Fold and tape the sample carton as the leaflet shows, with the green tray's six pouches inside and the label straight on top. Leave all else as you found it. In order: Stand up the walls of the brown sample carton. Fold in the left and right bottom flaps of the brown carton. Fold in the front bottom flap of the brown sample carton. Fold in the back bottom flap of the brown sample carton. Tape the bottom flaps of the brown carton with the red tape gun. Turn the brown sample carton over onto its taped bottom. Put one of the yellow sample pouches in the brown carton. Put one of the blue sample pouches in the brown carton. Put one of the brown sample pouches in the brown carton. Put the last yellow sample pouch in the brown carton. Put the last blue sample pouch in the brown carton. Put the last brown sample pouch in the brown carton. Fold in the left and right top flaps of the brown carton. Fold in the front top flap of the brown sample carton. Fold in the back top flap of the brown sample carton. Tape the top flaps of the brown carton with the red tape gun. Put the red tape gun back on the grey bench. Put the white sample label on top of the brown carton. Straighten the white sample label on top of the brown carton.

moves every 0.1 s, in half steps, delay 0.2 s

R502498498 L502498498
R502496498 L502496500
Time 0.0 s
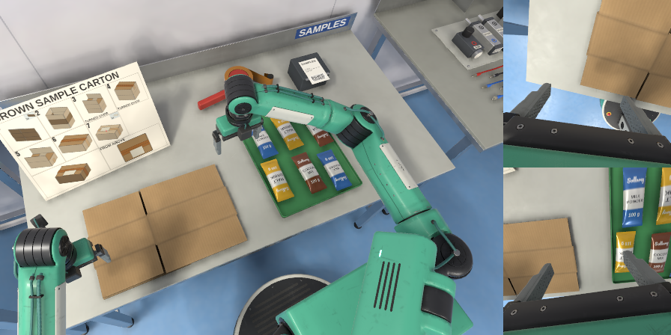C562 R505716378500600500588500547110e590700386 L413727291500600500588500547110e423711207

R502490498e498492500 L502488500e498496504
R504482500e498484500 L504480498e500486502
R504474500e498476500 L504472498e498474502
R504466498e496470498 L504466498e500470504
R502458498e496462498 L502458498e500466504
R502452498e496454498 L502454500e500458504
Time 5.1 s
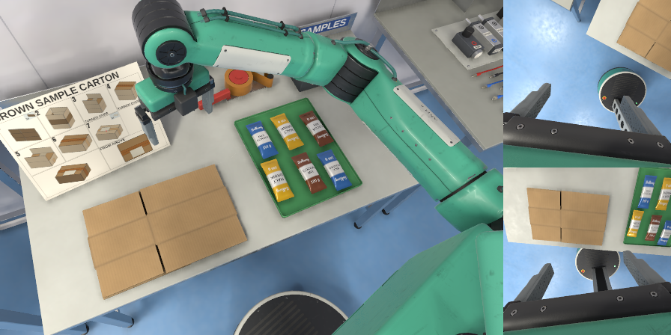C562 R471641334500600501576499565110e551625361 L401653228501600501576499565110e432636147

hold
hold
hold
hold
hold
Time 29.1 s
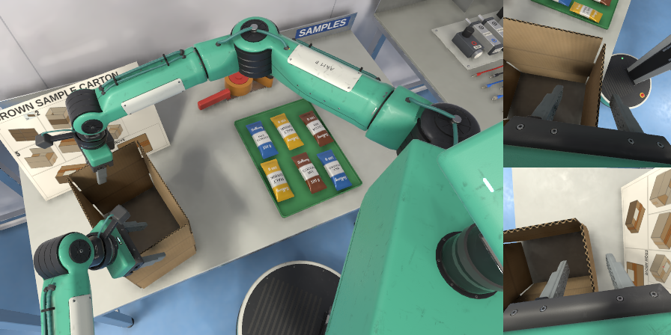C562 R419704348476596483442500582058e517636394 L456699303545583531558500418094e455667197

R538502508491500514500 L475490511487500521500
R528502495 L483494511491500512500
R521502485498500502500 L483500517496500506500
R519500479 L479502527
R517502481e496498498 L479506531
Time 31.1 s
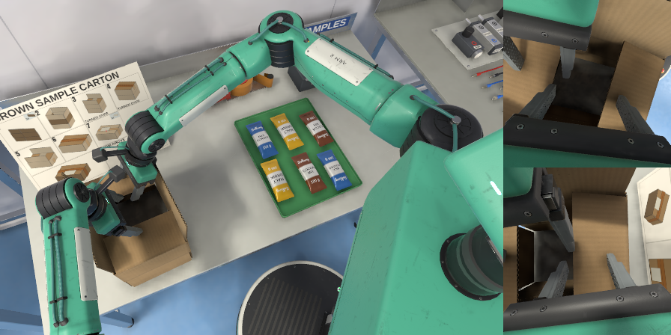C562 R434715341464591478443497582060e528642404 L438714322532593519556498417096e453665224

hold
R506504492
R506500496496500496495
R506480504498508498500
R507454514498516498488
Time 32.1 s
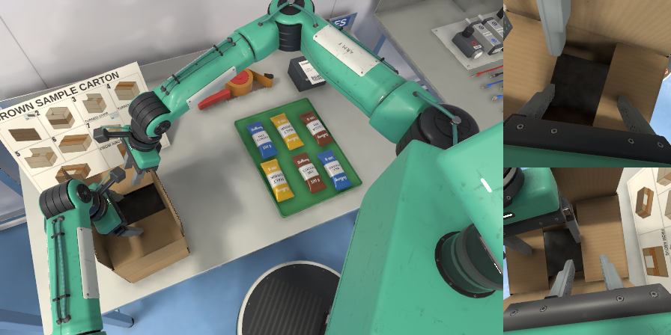C562 R440700345463590478449500586040e533634409 L438717323531593521557500418099e453666224

R559494527489500520500
R532520507493500512500
R502526490
R483518481
R475510481
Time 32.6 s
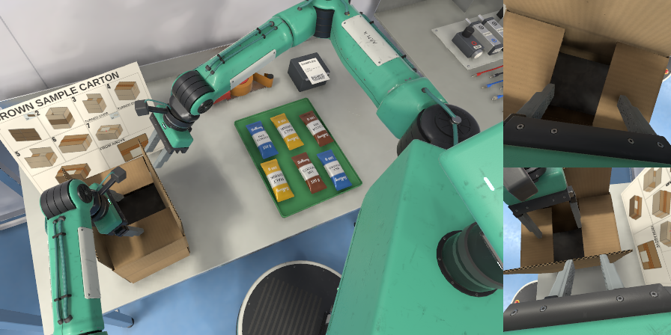C562 R452694351450582471450500586040e553635421 L438717323530593521558500418099e453666224

R473510481
R471516481
R469522481
R469528481e459508476
R471536483
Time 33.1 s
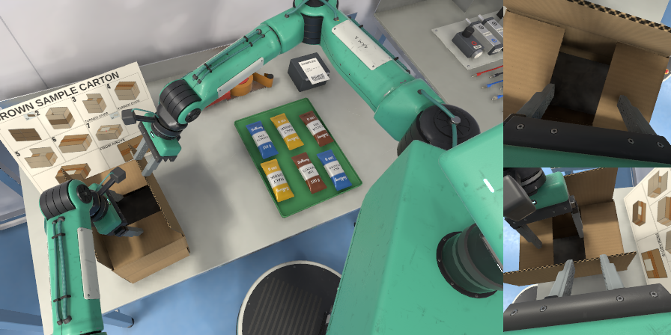C562 R445696346450581471450500586040e547636418 L438717323530593521558500418099e453666224

R475542485
R481546487
R486544491
R492542494
R496540496
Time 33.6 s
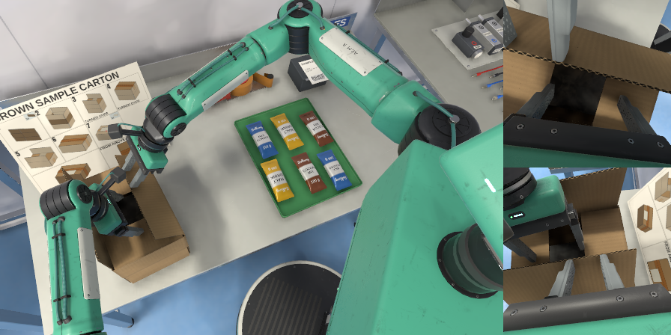C562 R437703342450581470449500586040e539640413 L438717323530593521558500418099e453666224

R500538498
R504536500
R506536502
R506532502500500498500 L498496498500502500500
R508528502498500502500 L480474499502510500500
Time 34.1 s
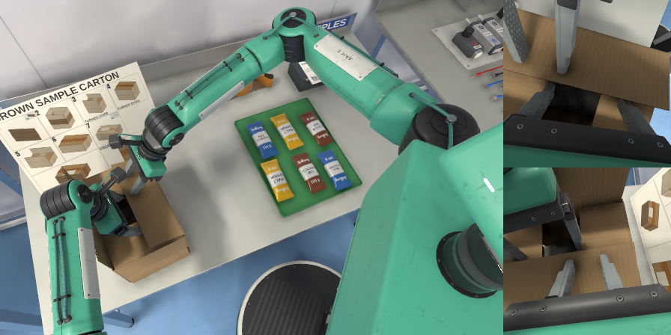C562 R436711341449581470449500586040e537644411 L438717323531593521558499418099e453666224

R508530504498500506500 L462446498502516500500
R504520502498500504500 L458424490
L465410480500504498500
L463402468507500488500e484454493
L462408460513500477500
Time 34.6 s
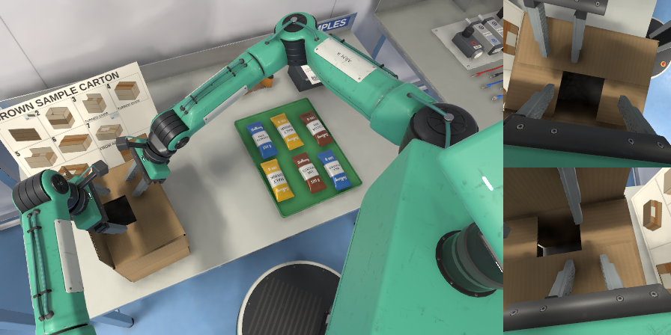C562 R436715342446578468449500586040e540648411 L429702321533593519551500414100e451658226

L458448452515500473500
L460492452513500479500
L473510469507500488500
L492504490502500496500
hold
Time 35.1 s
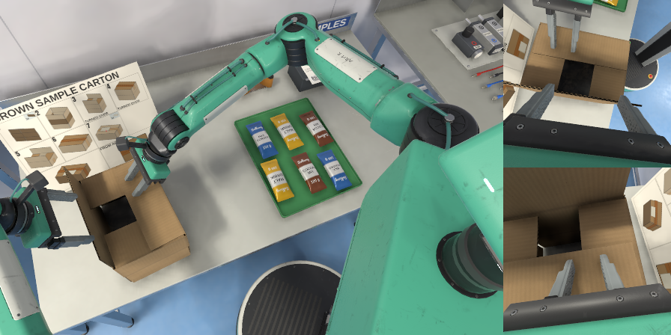C562 R436715342446578468449500586040e540648411 L419691310549582529551500414100e450655221

hold
hold
hold
L510510504
L520520509
L526518511
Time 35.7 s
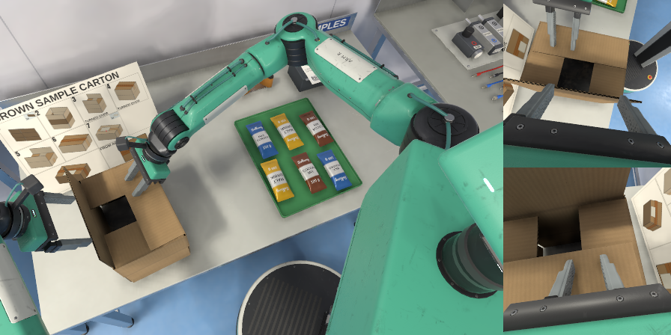C562 R436715342446578468449500586040e540648411 L419691310549582529551500414100e450656221

L525510513
L531514517
L535518520
L535524520
L535530518e504514504
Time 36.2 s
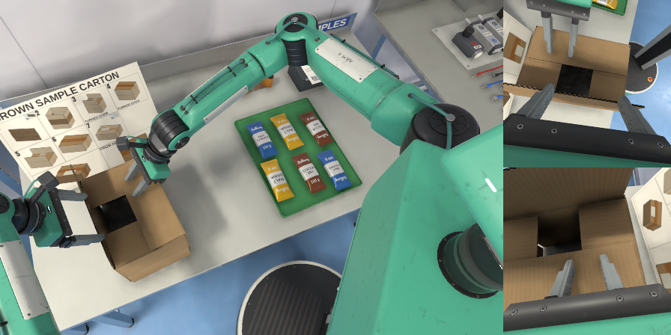C562 R437715342446578468449500586040e540648411 L426694314549582529551500414100e451659222

L531536517
L525542515
L520546511
L514546505
L510544500
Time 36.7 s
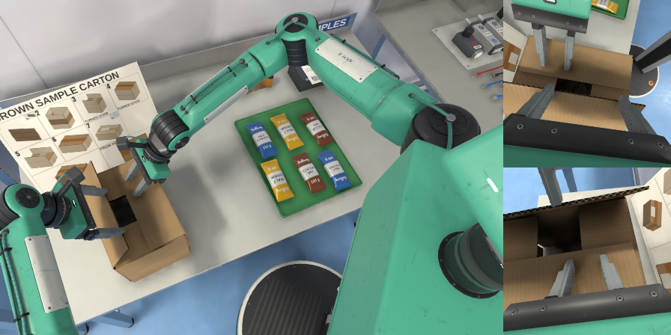C562 R437715342446578468449500586040e539648411 L434700319550582529551500414100e452663222

L508542500
L506540498
L502534498
L498528498
L498524498498498504500
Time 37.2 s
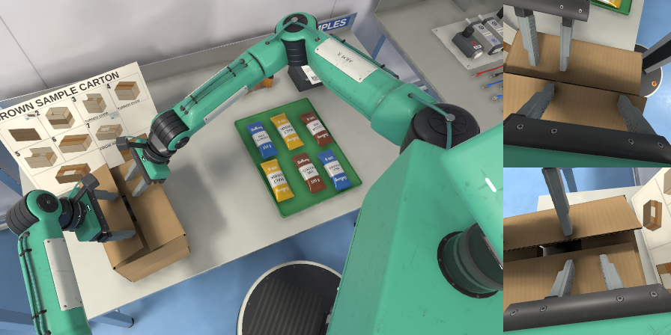C562 R436715342446578468449500586040e539648411 L436710320550582529551500414100e454667222

L506518502487492521500
L516510507472484543500
L524506509464478552500
L526506511464474550500e488460534
R502508500 L520508511468476541500e494466544
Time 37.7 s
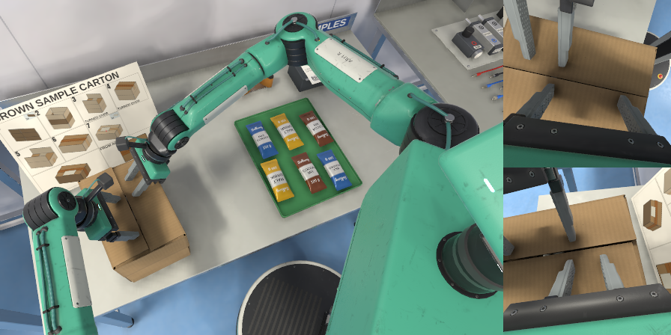C562 R437715342447578468449500586040e540648411 L438714321529594520557499418100e453664223

L512508509475482531500
L506508504485488517500
R502506500500500500510 L504508502
R512490507 L502508498
R525472515502500498515e515476515
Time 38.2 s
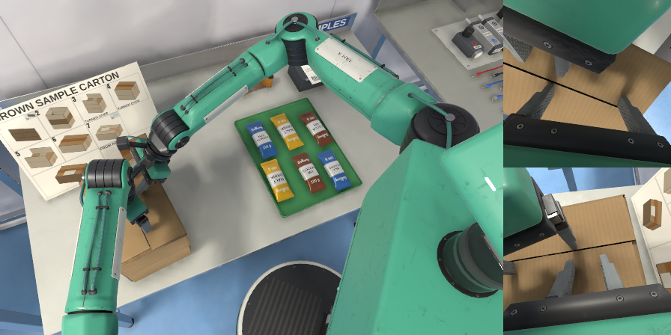C562 R437715342446578468449500586040e540648411 L441716323499600500570500429100e452659231

R535450522 L502504498
R545442526502500498500
R554452549507500488500
R557468573513498477500
R552488590517498471500e529458517
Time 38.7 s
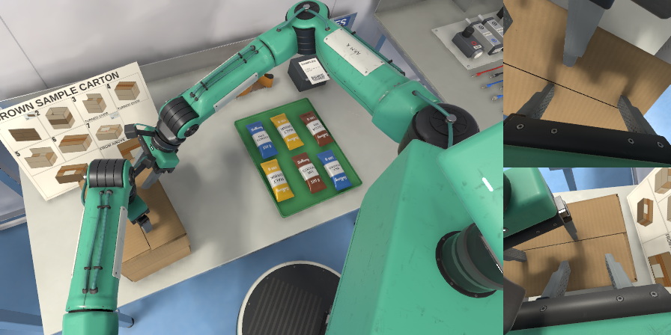C562 R444706347447579469449500586056e547642417 L441716323500600500570500429100e452659231

R547504600520498467500
R541514612522498465500
R539520620522498465504
R540528626522498465500e498486500
R546536626524500463497e494488498
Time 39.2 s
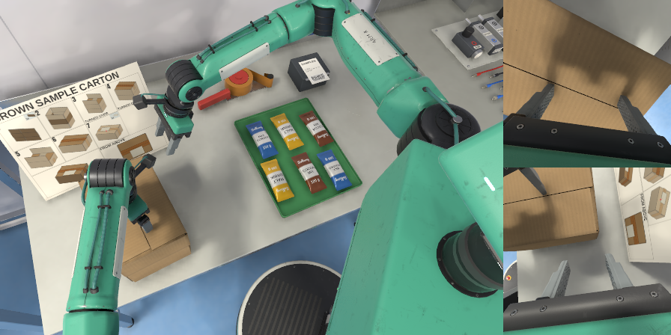C562 R457704372470594482448499585056e555633422 L441716323500600500570500429100e452659231

R548540626524500463500e488498495
R548542624524498463500e478504491
R550544628526498461500e474510489
R552546633526498461500e465514484 Le502500504
R548548626524498463500e457522480
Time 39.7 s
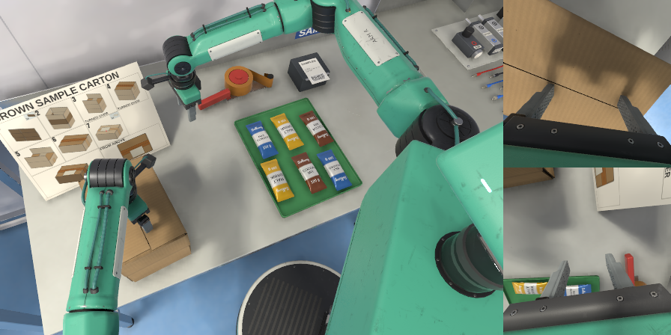C562 R469714406502600502447500585057e555631422 L441716323500600499570500429100e452659231

R543548614524498465504e449524474
R543556602524500465500
R540558590524500465500
R537558572521498469497
R532554554519498475500
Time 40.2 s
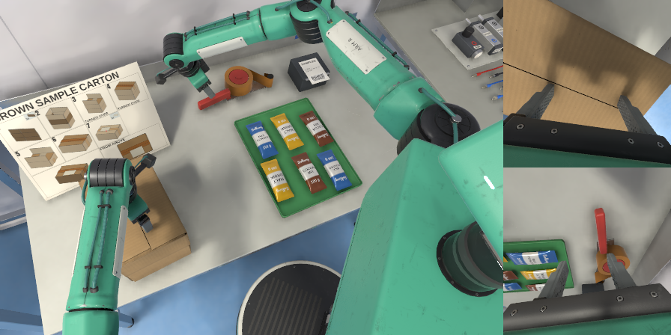C562 R482729442538589524446500584061e543640415 L441716324500600500570500429100e452659231

R521532529513498485500
hold
hold
hold
hold
